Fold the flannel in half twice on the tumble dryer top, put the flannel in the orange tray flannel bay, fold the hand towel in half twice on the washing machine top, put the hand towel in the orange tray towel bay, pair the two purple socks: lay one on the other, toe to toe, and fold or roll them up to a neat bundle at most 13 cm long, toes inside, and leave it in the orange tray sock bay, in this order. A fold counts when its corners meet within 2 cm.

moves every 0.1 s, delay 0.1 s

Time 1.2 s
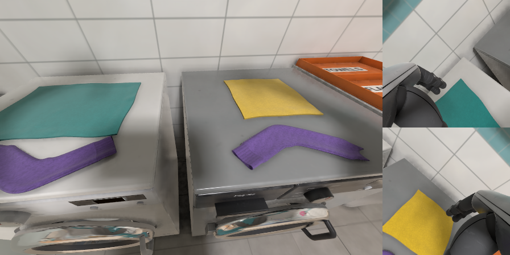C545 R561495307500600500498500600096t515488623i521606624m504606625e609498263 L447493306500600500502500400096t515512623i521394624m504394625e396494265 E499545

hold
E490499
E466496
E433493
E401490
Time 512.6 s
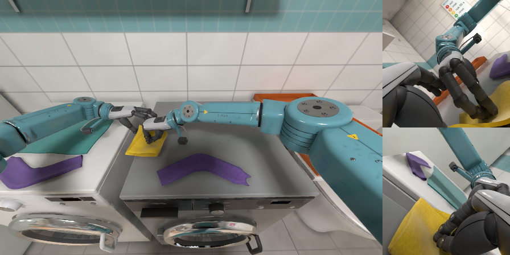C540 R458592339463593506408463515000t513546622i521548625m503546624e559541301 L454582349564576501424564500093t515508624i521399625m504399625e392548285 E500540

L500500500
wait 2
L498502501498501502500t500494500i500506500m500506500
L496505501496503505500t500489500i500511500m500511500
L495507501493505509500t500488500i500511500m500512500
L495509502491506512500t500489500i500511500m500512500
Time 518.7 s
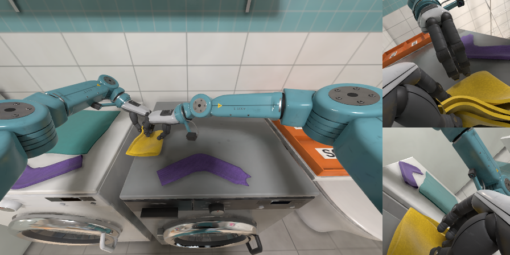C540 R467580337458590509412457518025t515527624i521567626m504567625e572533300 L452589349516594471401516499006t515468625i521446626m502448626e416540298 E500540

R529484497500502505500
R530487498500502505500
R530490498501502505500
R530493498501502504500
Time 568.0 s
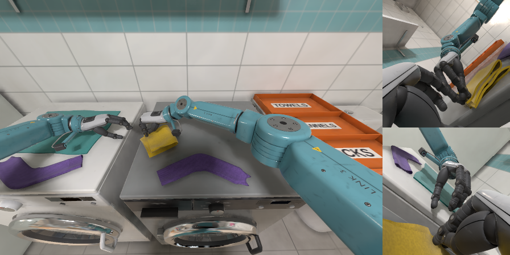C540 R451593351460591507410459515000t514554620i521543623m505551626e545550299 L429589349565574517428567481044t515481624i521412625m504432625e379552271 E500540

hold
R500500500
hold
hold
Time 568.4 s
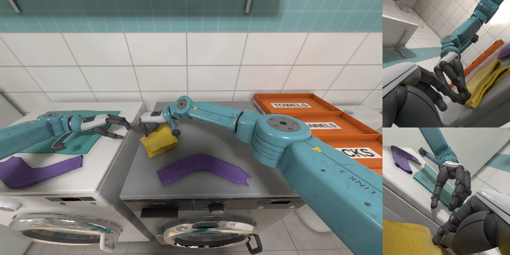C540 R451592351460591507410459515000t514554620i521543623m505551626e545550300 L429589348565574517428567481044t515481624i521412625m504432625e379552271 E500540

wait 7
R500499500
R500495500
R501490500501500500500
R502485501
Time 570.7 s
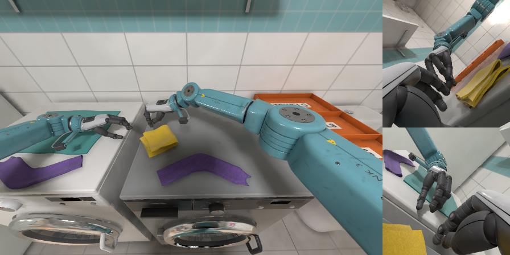C540 R457583355460591507410459515000t514555620i522543622m504551626e549545300 L429589348565574517428567481044t515481624i521412625m504432625e379552271 E500540

Ri497487493m501488493
hold
hold
R503500498
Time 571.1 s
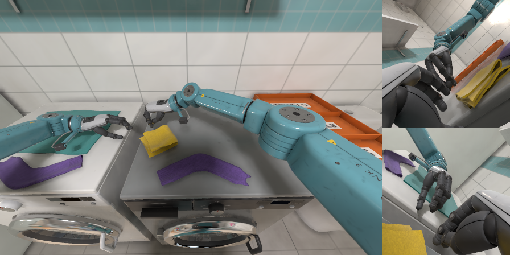C540 R457583355460591507410459515000t515555620i521543622m505551625e549545300 L429589348565574517428567481044t515481624i521412625m504432625e379552271 E500540

R507500495
R513500492
R517501489499500500500
R519502487
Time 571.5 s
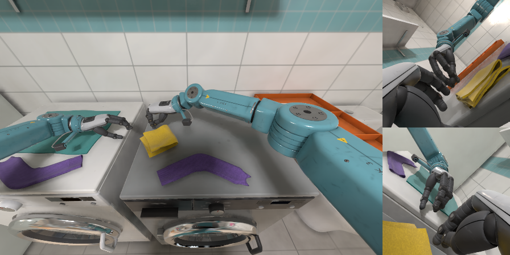C540 R462583352460591507410459515000t515555619i521543622m505551625e557543301 L429589348565574517428567481044t515481624i521412625m504432625e379552271 E500540

R518504486
R514510488
R510514490
R506515494
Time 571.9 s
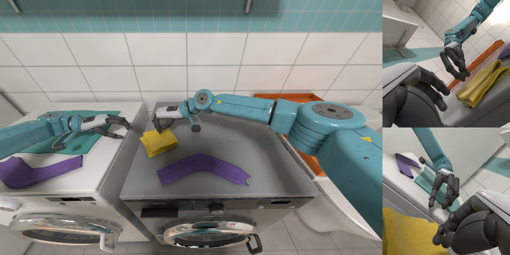C540 R468587347460591507410459515000t515555619i521543622m505551625e567544301 L429589348565574517428567481044t515481624i521412625m504432625e379552271 E500540

R503512498
R501507500
R500502500
hold
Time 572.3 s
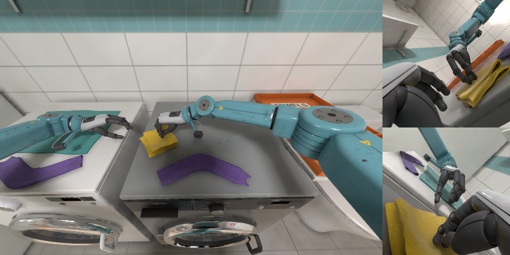C540 R469590346460591507410459515000t515555619i521543622m505551625e568546301 L429589348565574517428567481044t515481624i521412625m504432625e379552271 E500540

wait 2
R500501500
R500502500
R500504500i497486492m500486493
R500504500i497483491
R500504500
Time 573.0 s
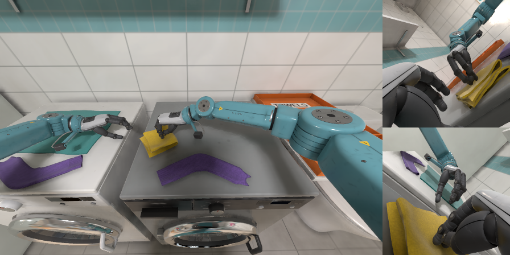C540 R469591346460591507410459515000t515555620i521543622m505551626e568546300 L429589348565574517428567481044t515481624i521412625m504432625e379552271 E500540

R500504500i497484491
R500504500
R500500500i497484491
hold
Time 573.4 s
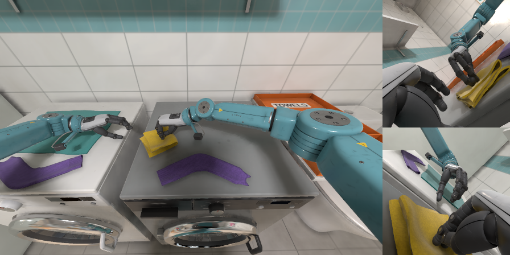C540 R469592346460591507410459515000t515555620i521542622m505550626e567547301 L429589348565574517428567481044t515481624i521412625m504432625e379552271 E500540

hold
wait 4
R499501500
R496501500
R494501500
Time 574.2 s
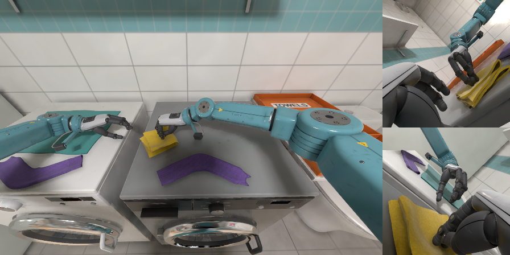C540 R469592346460591507410459515000t515555620i521543623m505550626e567547301 L429589348565574517428567481044t515481624i521412625m504432625e379552271 E500540

R492501500
R492501500
R492501500
R493500501
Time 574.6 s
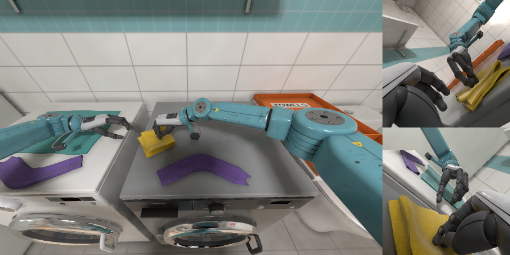C540 R466592346460591507410459515000t515555620i521543623m505550626e564547301 L429589348565574517428567481044t515481624i521412625m504432625e379552271 E500540

R493501501
R492501501
R492501500
R492501500
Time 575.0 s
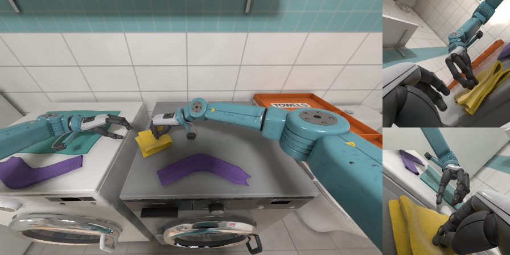C540 R463592346460591507410459515000t515555620i521543623m505550626e561547301 L429589348565574517428567481044t515481624i521412625m504432625e379552271 E500540

R492501500
R494501501
R496501501
hold
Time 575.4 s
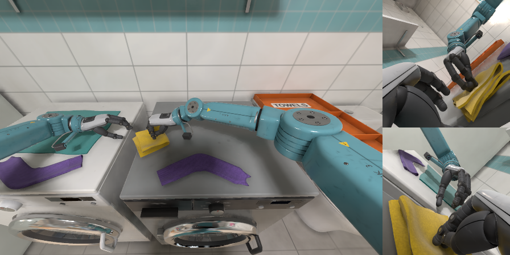C540 R460592346460591507410459515000t515555620i521543623m505550626e558547301 L429589348565574517428567481044t515481624i521412625m504432625e379552271 E500540

hold
hold
hold
R500492500
R500484502
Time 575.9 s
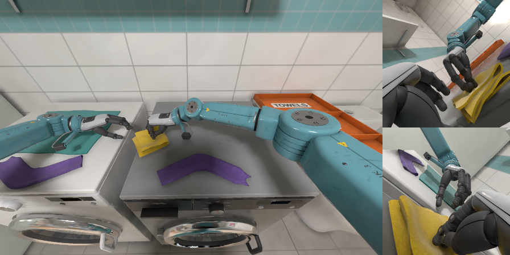C540 R460591346460591507410459515000t515555620i521543623m505550626e558546301 L429589348565574517428567481044t515481624i521412625m504432625e379552271 E500540

R499484508
R497488515
R496492520
R496494519
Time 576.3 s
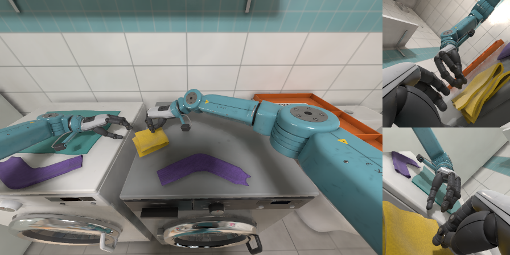C540 R459585352460591506410459515000t515555620i521543623m505550626e553545301 L429589348565574517428567481044t515481624i521412625m504432625e379552271 E500540

R498497512t503513493i498491495m499491495
R500499504500500500500
hold
Rt504512494i498491495m502492495
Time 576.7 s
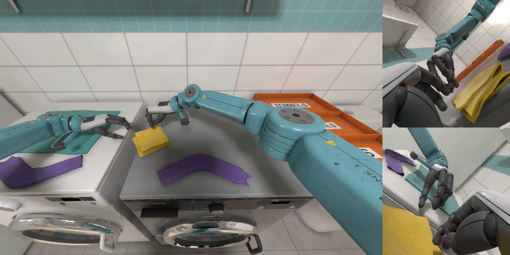C540 R458584355460591506410459515000t513555620i521543623m502550625e549546300 L429589348565574517428567481044t515481624i521412625m504432625e379552271 E500540

Rt504511495i498492496
Rt504512494i498491495
Rt504514492i497490495m501491495
Rt503513493i496492495
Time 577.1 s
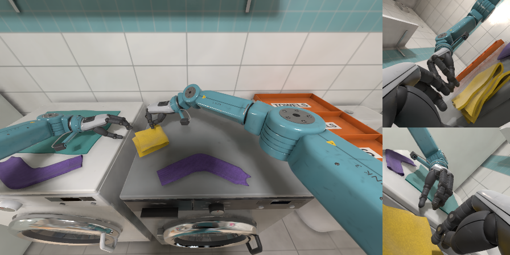C540 R458584355460591506410459515000t515555620i522544623m504550625e550546300 L429589348565574517428567481044t515481624i521412625m504432625e379552271 E500540

Rt503513492i497490494
Rt504512493i497490494
Rt504515491i498488494m501490495
Rt505518490i498487493m501489494 Lt501499500i500501500
L501500500t501495500i500506500
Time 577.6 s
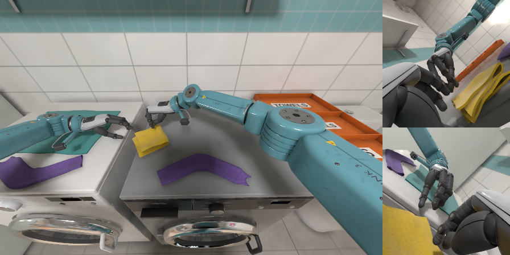C540 R458584355460591506410459515000t513555619i521543622m502549625e550546300 L429589348565574517428567481044t515481624i521412625m504432625e379552271 E500540

Rt505512494i499490495m503493496 L502500501i500511500
Rt505508496i499493497m503494497 L504501502t500496500i500512500
L506502503t500497500i500512500
R501500501t505514492i499489494m501490494 L508502504t500501500i500506500
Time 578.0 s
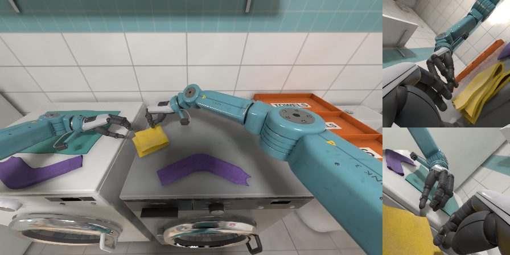C540 R458585355460591506410459515000t513555619i519543622m503550626e550546300 L430589349565574517428567481033t515476624i521425626m504432625e380552272 E500540

R502500501t505513493m501491495 L509501504t500491498i500504499m500504499
Rt505512494i500491495 L510502504t500498500i500503500m500500501
R502500500t505510495i499492496m503493496 L510502504t500496499i500504499m500501500
R502500501t505511495 L509502504t501489497i500511498m500503499
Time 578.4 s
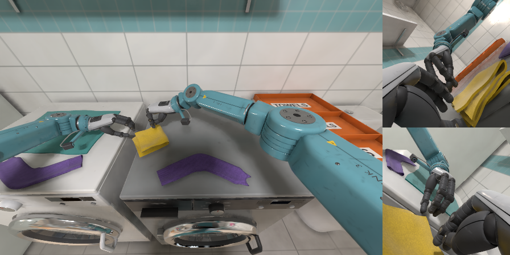C540 R459584355460591506410459515000t513555619i520543622m502549625e550546301 L434590351565574517428567481025t515472624i521430625m504434625e381553274 E500540

R502501502t505513493i499490495m502492495 L509501503t500502501i500502500m500499500
R502501501t505514492i498489494 L510501502t500498500i500501500m500501500
R502500501i498489494 L511501501t499507502i500497501m500497501
R503500501t505512494i499490495 L511500501
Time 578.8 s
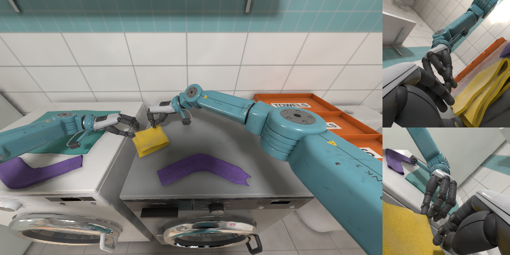C540 R460585356460591506410459515000t513556619i521543622m502549624e550546301 L438591352565574517428567481021t516470623i521434625m504434625e382553275 E500540

R503500500m503493496 L510500500
R504500500 L510499499
R503500501t505511494 L509497499
R502500501t505514492i499488494m502491495 L507495499
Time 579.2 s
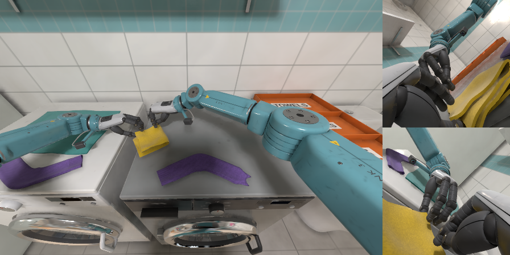C540 R461585356460591506410459515000t513556619i520543622m504550625e552546301 L443590352565574517428567481025t515473624i521433625m504433625e382553275 E500540

Rt505515491i499488493 L506495498
R501500500 L505496498
Rm500490494 L503496499
R501500501t504517490i498487493 L502498499500501500500
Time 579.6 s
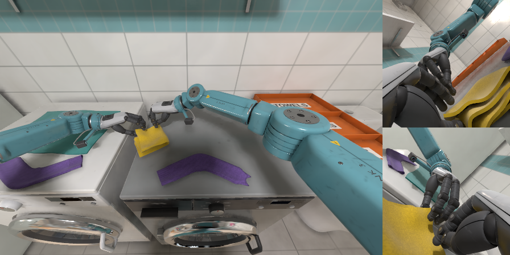C540 R462585356460591506410459515000t514556619i521542622m504549625e552546301 L445588351564574517428567481025t515473624i521433625m504433625e382552275 E500540

Ri498488493m501490494
Rt506514493i498490495m503492496 L500500500
Rt505514492i499489494
Rt504517490i498487493m500490494
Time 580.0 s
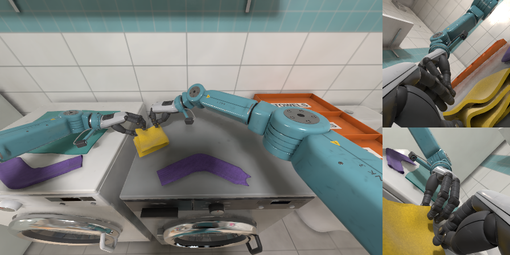C540 R462585356460591506410459515000t514556619i521543622m505549625e552546301 L445588351565574517428567482025t515473624i521433625m504433625e382552275 E500540

Rt504516490m500490494
hold
Lt500496500i500502500m500504500
Rt505511494i499490495m502493496 L500501500t500495500i500504500m500505500
Ri499491495 L499501500t500495500
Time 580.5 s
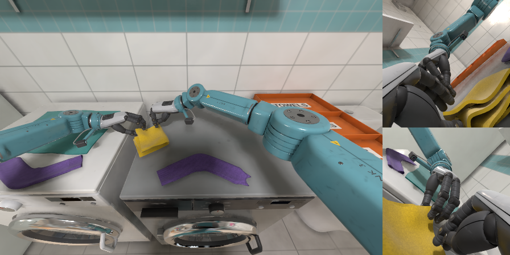C540 R462585356460591506410459515000t512557618i520542622m502548624e552546301 L445588351565574517428567482023t515472624i521434625m504434625e382552275 E500540

Rt506510495 L498502499t500496500i500504500m500505500
L497503499t500496500i500504500m500505500
Rt506512493i499489494m503492496 L497503499t500496500m500505500
Rt506513493 L497502500500499500500t500496500i500504500m500505500
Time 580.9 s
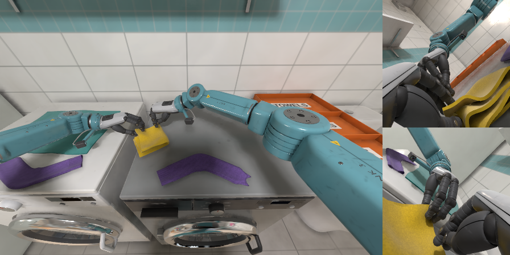C540 R462585356460591506410459515000t512557618i520542622m502549624e552546301 L444589351565574517428567482012t515467624i521439625m504441625e382552274 E500540

Rt506514492m502491495 L497502500t500496500i500504500
Rt505516491i498487493 L497503499i500504500
Rt504515491 Li500501500
Rt505512493i498490494m502492495 L498501500t500495498i500502499m500503499
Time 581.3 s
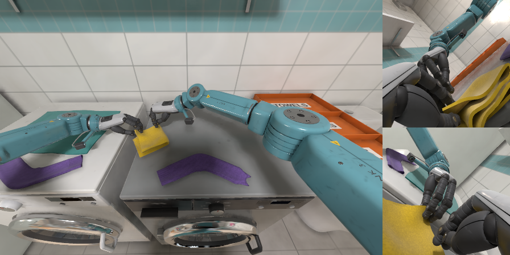C540 R462585356460591506410459515000t513557618i521542622m503549625e552546301 L443590350564574517428567481004t515463624i521443625m504444626e381553274 E500540

Rt505509495i499491495m502493496 Li500502499
Rt505511494
Rt505515491i498487493m501490495
Ri499487493m502491495
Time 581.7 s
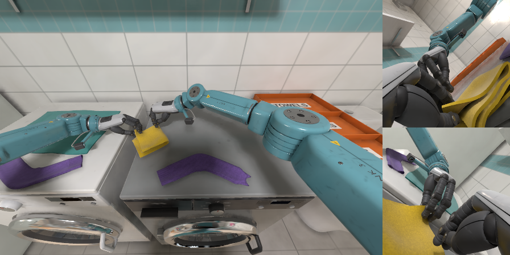C540 R462585356460591506410459515000t513557618i520543622m503549625e552546301 L442590350565574517428567481002t515462624i521444625m504445625e381553274 E500540

Rt506512493i499489494m503492495
Rt505508496i499493496m503494496
Rt505513493i499489494m501491495
Rt504515491i498487493m500490494
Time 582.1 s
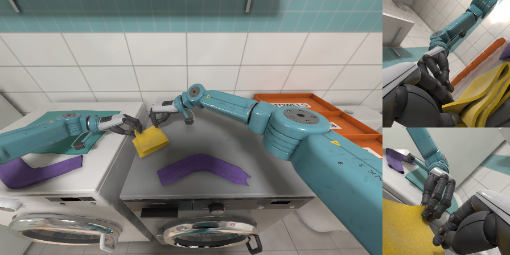C540 R462585356460591506410459515000t514558618i521543622m504549625e552546301 L442590350564574517428567481002t515462624i521444625m504445625e381553274 E500540

hold
Rt505512493i499489494m502492495
Rt506509495i499491495m503493496
hold
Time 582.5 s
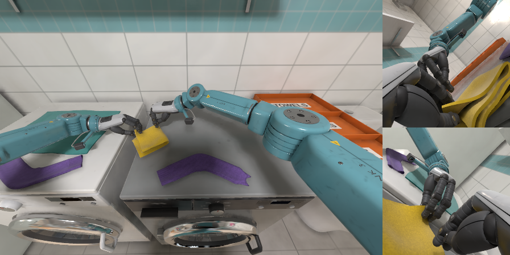C540 R462585356460591506410459515000t512558618i520542622m502549624e552546301 L442590350564574517428567481002t515462624i521444625m504445625e381553274 E500540

Rt506512493i499489494m502491495
Rt505514492i498487493m501490495 Lt501495499
Lt501492498i499504499m500503499
Rt505511494i499490494m502492496
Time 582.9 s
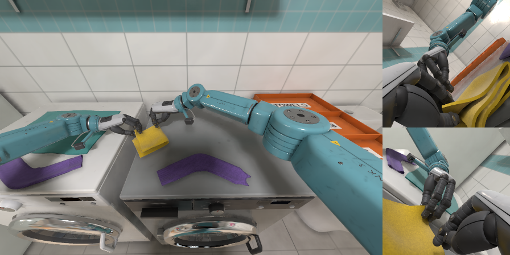C540 R462585356460591506410459515000t512559617i520541622m502548624e552546301 L442590350564574517428567481002t515462624i521444625m504445625e381553274 E500540

Rt505506497i499493496m503494497
hold
Rt506510494i499491495m502492495 Li500504499
Rt505512493i499489494m502490494
